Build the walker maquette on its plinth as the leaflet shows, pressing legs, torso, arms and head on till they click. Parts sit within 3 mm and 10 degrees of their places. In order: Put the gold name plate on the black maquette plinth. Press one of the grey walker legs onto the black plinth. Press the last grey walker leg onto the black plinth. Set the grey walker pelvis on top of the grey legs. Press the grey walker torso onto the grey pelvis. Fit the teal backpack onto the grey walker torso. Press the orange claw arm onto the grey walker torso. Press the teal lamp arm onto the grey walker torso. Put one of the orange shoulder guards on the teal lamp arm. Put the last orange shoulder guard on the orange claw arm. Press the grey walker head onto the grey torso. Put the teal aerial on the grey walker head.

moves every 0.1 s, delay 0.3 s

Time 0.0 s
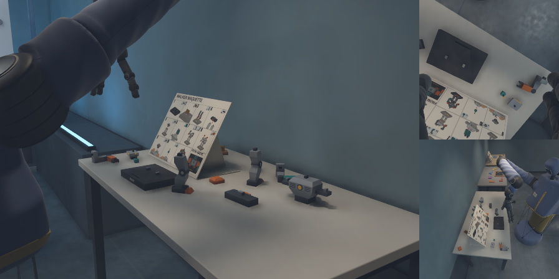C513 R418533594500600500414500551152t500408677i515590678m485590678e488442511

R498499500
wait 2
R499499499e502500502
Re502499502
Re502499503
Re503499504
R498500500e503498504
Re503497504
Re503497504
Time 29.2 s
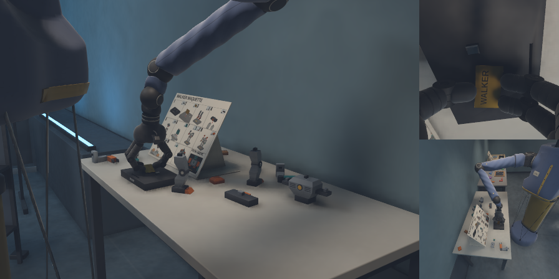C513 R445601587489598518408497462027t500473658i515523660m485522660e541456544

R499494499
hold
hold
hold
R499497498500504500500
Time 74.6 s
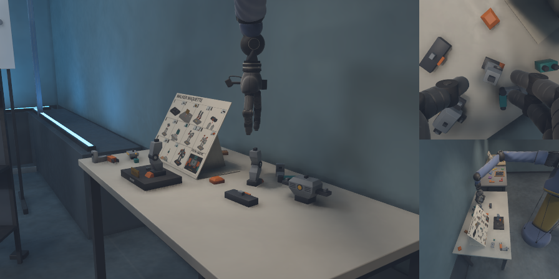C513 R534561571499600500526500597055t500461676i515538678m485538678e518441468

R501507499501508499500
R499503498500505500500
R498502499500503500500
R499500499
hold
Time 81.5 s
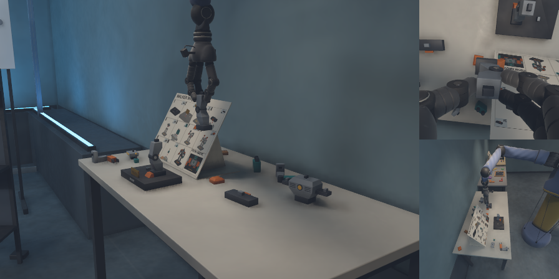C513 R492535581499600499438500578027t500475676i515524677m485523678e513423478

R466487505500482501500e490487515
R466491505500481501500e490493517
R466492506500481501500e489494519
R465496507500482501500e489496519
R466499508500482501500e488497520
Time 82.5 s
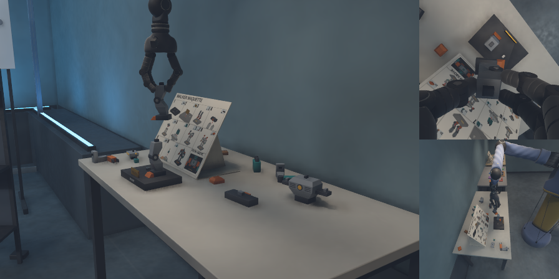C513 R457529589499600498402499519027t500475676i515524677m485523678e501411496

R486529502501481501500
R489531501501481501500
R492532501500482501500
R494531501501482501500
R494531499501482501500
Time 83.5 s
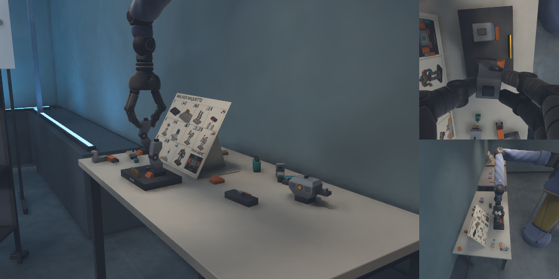C513 R443561592498600497412497452027t500475676i515524677m485523678e495425511

R499502498e501508499
hold
hold
hold
R499499499
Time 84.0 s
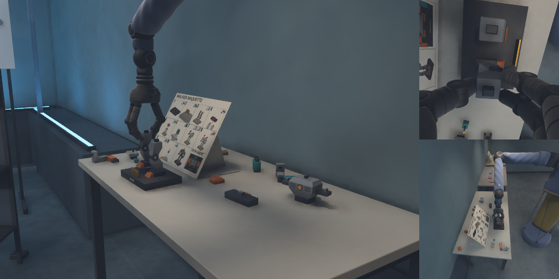C513 R443571592498600497420497440027t500475676i515524677m485523678e495432512

R499500499
hold
hold
hold
R499500500499501501500
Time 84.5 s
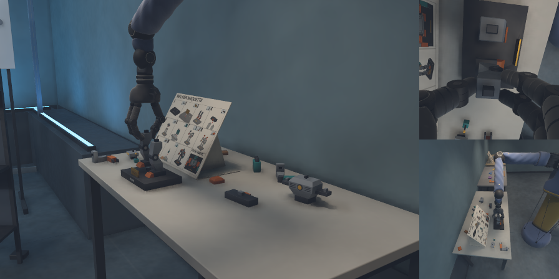C513 R443571592498600498420497440027t500475676i515524677m485523678e495432512

R500503500
R500502500499500501500
hold
hold
hold
hold
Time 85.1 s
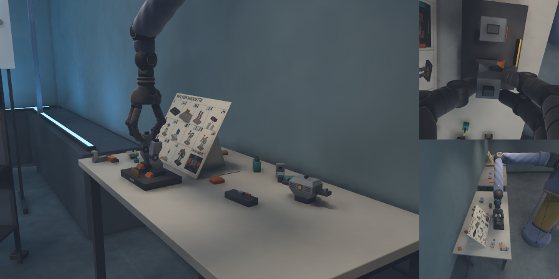C513 R444572592497600496420495441027t500475676i515524677m485523678e495433513

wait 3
R499500499
R499503499
R499506499
R499507499
R499507499
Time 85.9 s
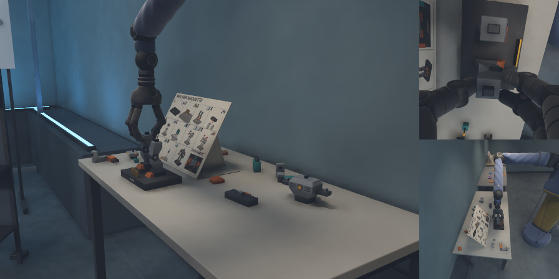C513 R444573592497600496420495440027t500475676i515524677m485523678e495433513

R499506499
R498504499
hold
R499504499
hold
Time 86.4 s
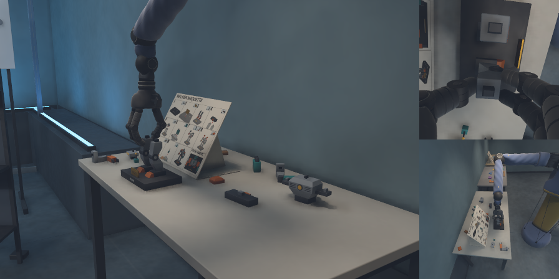C513 R444576592497600496420495440026t500475675i515525677m485523678e494436513

hold
R499500498i500480493m500479493
R499497498
R498496498
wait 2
R499498499
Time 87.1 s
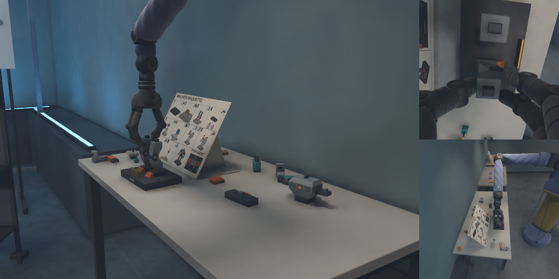C513 R444575592497600496420495440026t500475675i515524677m485523678e494436513

R499500499t500518494i500486495m500485495
Rt500506498i500495498m500495498
R499500499t500499500i500501500m500501500
Rt500498500i500502500m500502500
Rt500497500i500503500m500503500
Rt500496500i500504500m500504500
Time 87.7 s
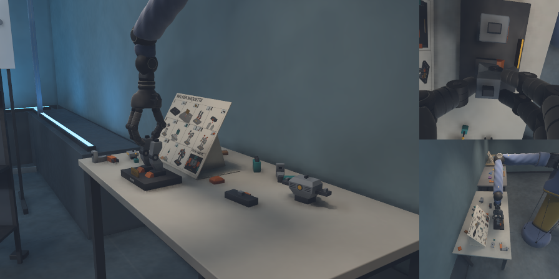C513 R444575592497600496420495440028t500474676i515525677m485524678e495436513

Rt500489500i500511500m500513500
Rt500491500i500509500m500511500
Rm500508500
Rt500498501m500502500
hold
hold
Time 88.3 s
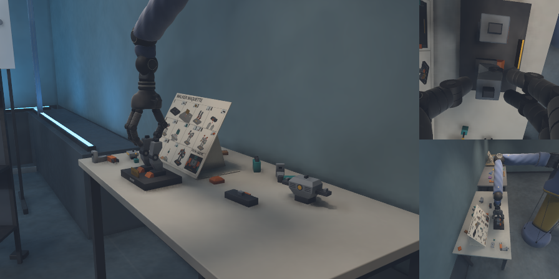C513 R444576592497600496420495440044t500466676i515532678m485532678e494436513

R499487499
R500476499500501500500e501487497
R502470498500504499500e503486495
R504473494500507499500t500496500i500504501m500504500e505490492
R510480490499512499500t500492500i500508501m500508500
R517488486499516499500
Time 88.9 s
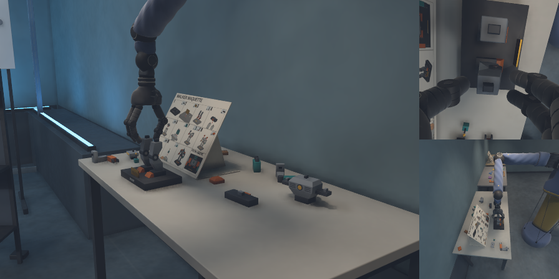C513 R444571592497600496419495441052t500462677i515537678m485537678e495433512

R520491484499518499500i500505500
R520494483500519499500
R520495484500519499500
R520496484499519499500
R519497484499519499500e512503480
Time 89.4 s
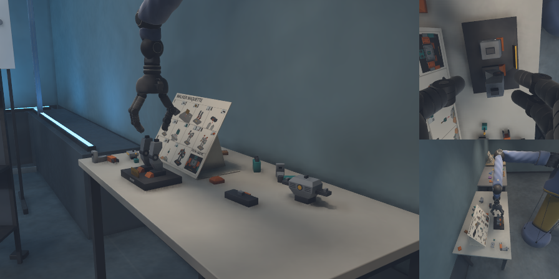C513 R451562587497600496408496462066t500455677i515544679m485544678e501430503

R518497484500519499500e511503480
R519496483500519499500e511503479
R520497483499519499500
R521497482499519499500
R519497483500518499500
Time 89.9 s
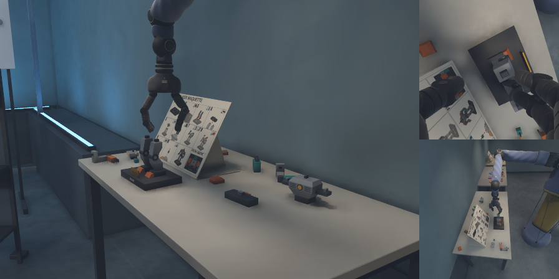C513 R462561578498600497400498497068t500454677i515544678m485544678e508431491

R519497483500518499500
R519498483500519499500
R520498483500519499500
R520497484500519499500e507502480
R520496484500519500500
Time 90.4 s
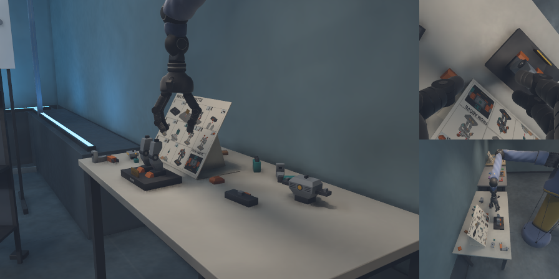C513 R474560570498600498405499531068t500454677i515544678m485544678e514433479

R520495484500519500500
R521495482499519499500
R520496482499518499500
R520496482500518499500
R521496483500519499500
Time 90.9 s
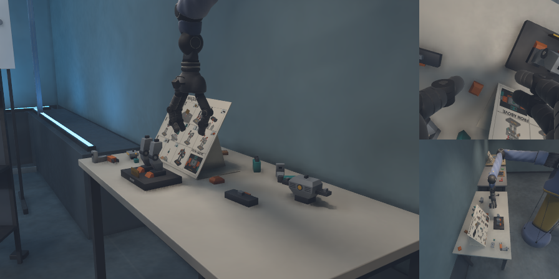C513 R485559561498600498422499563068t500454677i515544678m485544678e519435466

R520496483500519499500
R520498483500519499500e504502480
R519499483500519499500
R519501484500519499500
R519503484500519499500
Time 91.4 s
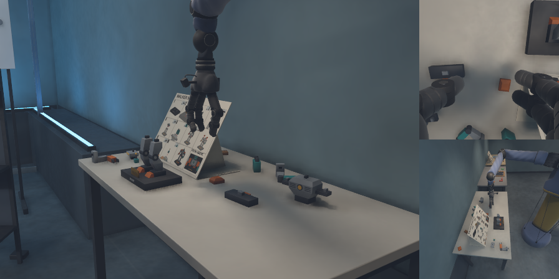C513 R497558552498600499449500586068t500454677i515544678m485544678e522438453

R519505483500518499500
R519507483500518500500
R518509484500519500500
R516511485500519499500
R514514486500519499500
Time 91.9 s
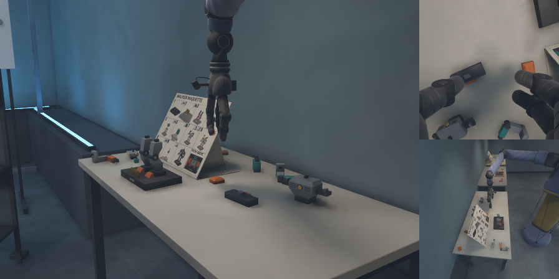C513 R508559544499600499482501598068t500454677i515544678m485544678e524440443

R513516487500519499500
R513518488500519499500e501503494
R511520489501519499500e499503496
R508522492501519500500
R506524493501518500500
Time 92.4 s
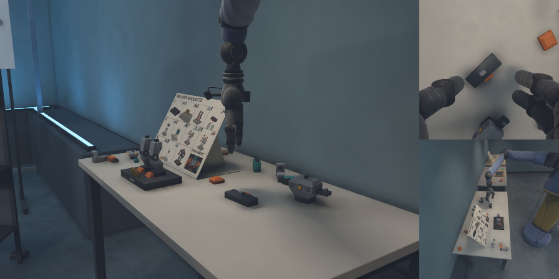C513 R517567536499600499518501598068t500454677i515544678m485544678e524444436

R505524496500518499500
R503524496500519499500
R501524497501519499500
R501523496501517499500
R500519497501515500500
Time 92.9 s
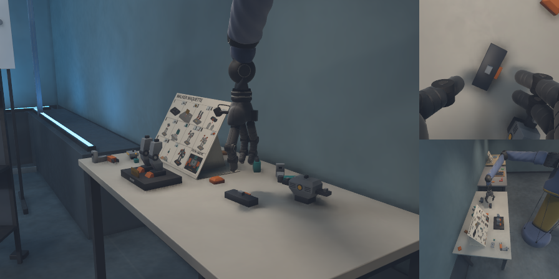C513 R523580532500600499551501586068t500454677i515544678m485544678e524446436

R499514498501511500500
R499509499501507500500
R499505499501505500500
R499503499501504500500
hold
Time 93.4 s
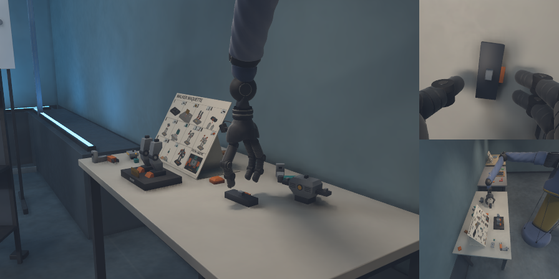C513 R523592531500600500574500568068t500454677i515544678m485544678e524449439

hold
hold
R498507500
R498515501499500499500
R498518500
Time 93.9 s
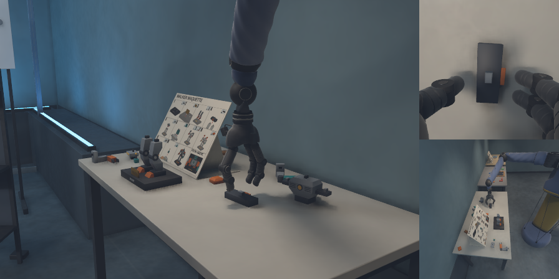C513 R523595532500600501577500563068t500454677i515544678m485544678e524450439

R499516499
R499512498501500500500
R499506499
hold
R498499500
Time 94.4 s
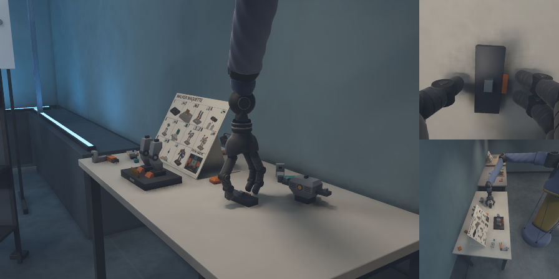C513 R523602532501600499577500563068t500454677i515544678m485544678e523452443

hold
hold
Rt500505500i500495500m500496500
Rm500495500
Rt500505500i500495500m500495500
